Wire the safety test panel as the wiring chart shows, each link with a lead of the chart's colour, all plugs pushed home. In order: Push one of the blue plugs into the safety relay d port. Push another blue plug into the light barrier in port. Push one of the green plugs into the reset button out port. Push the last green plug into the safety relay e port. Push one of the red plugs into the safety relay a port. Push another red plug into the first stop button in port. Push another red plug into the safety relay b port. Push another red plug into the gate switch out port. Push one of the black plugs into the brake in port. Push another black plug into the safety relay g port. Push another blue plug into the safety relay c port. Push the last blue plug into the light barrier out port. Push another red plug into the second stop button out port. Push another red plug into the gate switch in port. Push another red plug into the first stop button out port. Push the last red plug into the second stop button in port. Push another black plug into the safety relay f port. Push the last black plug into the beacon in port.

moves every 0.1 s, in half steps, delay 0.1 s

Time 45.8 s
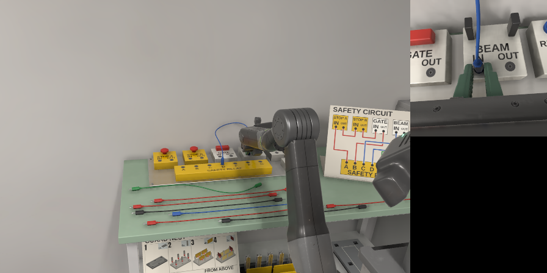C524 R553668586487571569598501517023e563585462

R502494497
R502484489
R504464477501498498500
R506444464501496494500
R508430451502490489500
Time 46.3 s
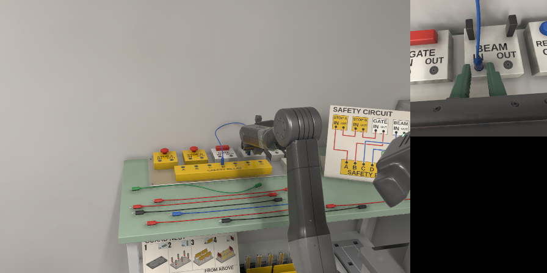C524 R553664584487571569598500518023e564584459

R509424442503482483500
R512422437503478479500
R511422432503476476500
R510432425504474474500
R508448416504474474500
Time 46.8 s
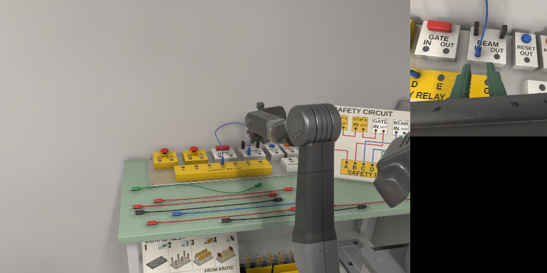C524 R556644568488571569593484533023e568575440

R506462408504474474500
R504474400506474475500
R503486406503476476500
R501496421499476474500
R497506447496476472500
